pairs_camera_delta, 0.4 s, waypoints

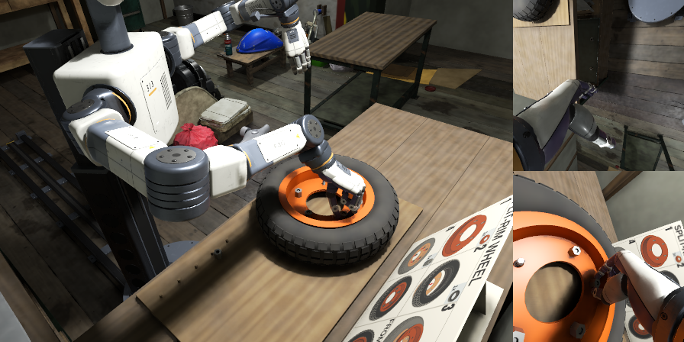R 207 99 852, 2 92 40, 99 3 -12, 7, tips 10 31 124, 17 61 124, 7 45 63, -10 43 56, -22 42 51. L 128 -402 1264, 19 9 98, -21 -97 13, 96, tips 15 12 123, 21 -105 124, 4 -106 125, -13 -107 121, -28 -104 103. Base. Camera 700, -7 -78 -62

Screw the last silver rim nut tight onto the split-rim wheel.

R: position x=-2 y=-14 z=-10 rotation rx=-0.6 ry=-5.7 rz=-4.5 grip=+8 thumb thumb_x=+4 thumb_y=-5 thumb_z=+0 index index_x=-1 index_y=+5 index_z=+0 middle middle_x=+0 middle_y=+0 middle_z=+8 ring ring_x=+0 ring_y=-2 ring_z=+7 little little_x=+0 little_y=-2 little_z=+5 | L: position x=+0 y=+0 z=+0 rotation rx=+0.1 ry=-0.5 rz=+0.5 thumb thumb_x=+0 thumb_y=+0 thumb_z=+0 index index_x=+0 index_y=+0 index_z=+0 middle middle_x=+0 middle_y=+1 middle_z=+0 ring ring_x=+0 ring_y=+0 ring_z=+0 little little_x=+0 little_y=+1 little_z=+0 | base forward=+0 left=+0 turn_left=+0.0
